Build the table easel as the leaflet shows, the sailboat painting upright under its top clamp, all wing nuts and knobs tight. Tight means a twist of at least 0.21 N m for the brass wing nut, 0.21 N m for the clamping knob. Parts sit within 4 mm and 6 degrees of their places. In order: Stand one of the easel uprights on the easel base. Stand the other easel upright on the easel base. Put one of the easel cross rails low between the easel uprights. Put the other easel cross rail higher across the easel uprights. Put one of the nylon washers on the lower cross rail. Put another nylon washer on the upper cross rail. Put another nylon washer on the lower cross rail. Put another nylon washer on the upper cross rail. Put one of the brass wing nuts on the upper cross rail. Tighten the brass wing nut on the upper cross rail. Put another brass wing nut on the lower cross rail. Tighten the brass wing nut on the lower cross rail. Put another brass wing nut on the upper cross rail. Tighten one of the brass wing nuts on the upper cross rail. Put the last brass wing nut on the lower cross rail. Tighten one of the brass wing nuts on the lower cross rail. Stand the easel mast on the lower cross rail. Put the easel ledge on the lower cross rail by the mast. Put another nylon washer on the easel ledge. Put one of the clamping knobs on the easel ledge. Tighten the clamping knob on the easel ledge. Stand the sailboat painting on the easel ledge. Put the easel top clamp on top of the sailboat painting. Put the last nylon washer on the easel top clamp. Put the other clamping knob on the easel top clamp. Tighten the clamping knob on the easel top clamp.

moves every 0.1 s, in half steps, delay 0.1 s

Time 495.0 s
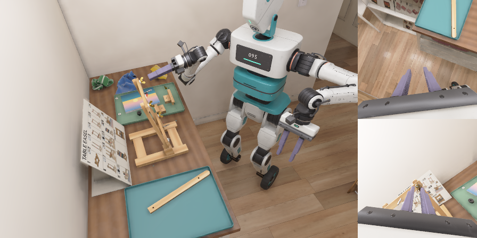C543 R448665504407522472496571570019e492709565 L586708408481596482431500572042e670656442

R504504509534492508500
R503506508534492508500
R501504507536492509500
R501504507536490509500
R501504507534492508500e482482522
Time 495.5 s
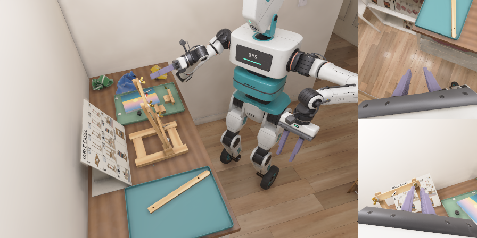C543 R449666506407523472485545588019e489706570 L586708408481596482431500572042e670656442

R503504508534492508500
R504504509536490509500
R504504511536490509500
R502504510534492508500
R503506508534492508500
